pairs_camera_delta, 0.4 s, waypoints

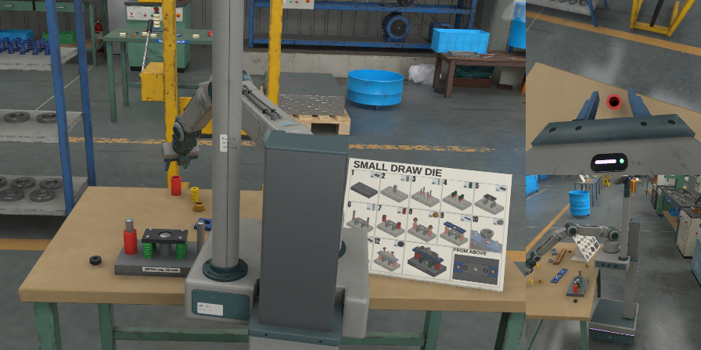R -289 -30 1968, -28 49 82, 92 -12 38, 52. Base. Camera 809, 3 -93 -37

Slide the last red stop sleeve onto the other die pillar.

position x=-2 y=+52 z=+21 rotation rx=+0.0 ry=+0.0 rz=-0.1 | base forward=+0 left=+0 turn_left=+0.0
